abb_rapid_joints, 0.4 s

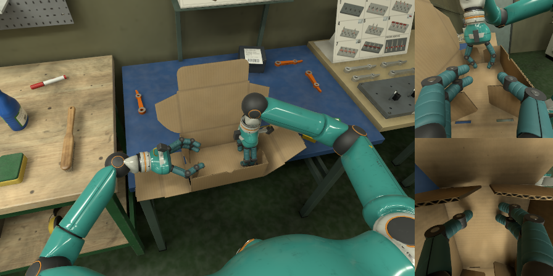R joints 91 42 -50 99 78 -107 -111, 498 -79 871, 0 0 -100, -100 -3 0, 43, tips 0 -29 145, 12 34 148, -12 29 147. L joints 49 60 -23 105 134 -52 11, 478 87 940, 4 -98 -17, -99 -1 -16, 47, tips 0 33 145, 12 -33 146, -12 -28 146. Torso joints 400. Base. Camera 24 181 1608, 60 -17 -78, -23 -97 3
T_ROB_R: MoveAbsJ [91.1,42.2,-49.8,98.7,77.9,-106.6,-110.9], vmax, fine, tool0;
T_ROB_R: g_MoveTo 42.9;
T_ROB_R: Set_thumb [0.0,-28.7,145.0];
T_ROB_R: Set_index [11.5,33.8,148.2];
T_ROB_R: Set_middle [-11.5,28.8,147.0];
T_ROB_L: MoveAbsJ [49.4,60.4,-23.1,105.4,133.8,-52.3,11.1], vmax, fine, tool0;
T_ROB_L: g_MoveTo 46.6;
T_ROB_L: Set_thumb [0.0,33.1,144.9];
T_ROB_L: Set_index [11.5,-33.5,146.5];
T_ROB_L: Set_middle [-11.5,-27.6,146.4];
Set_torso [400.3];
Set_base [0.0,0.0,0.0];

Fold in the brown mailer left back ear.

T_ROB_R: MoveAbsJ [91.3,42.1,-49.9,98.3,77.8,-106.5,-111.1], vmax, fine, tool0;
T_ROB_R: g_MoveTo 67.5;
T_ROB_R: Set_thumb [0.0,-43.7,145.0];
T_ROB_R: Set_index [11.5,42.1,146.4];
T_ROB_R: Set_middle [-11.5,42.2,146.7];
T_ROB_L: MoveAbsJ [48.3,59.7,-23.3,104.1,134.4,-53.3,10.8], vmax, fine, tool0;
T_ROB_L: g_MoveTo 55.2;
T_ROB_L: Set_thumb [0.0,36.5,145.7];
T_ROB_L: Set_index [11.5,-35.0,146.5];
T_ROB_L: Set_middle [-11.5,-35.1,146.4];
Set_base [0.2,0.0,0.0];
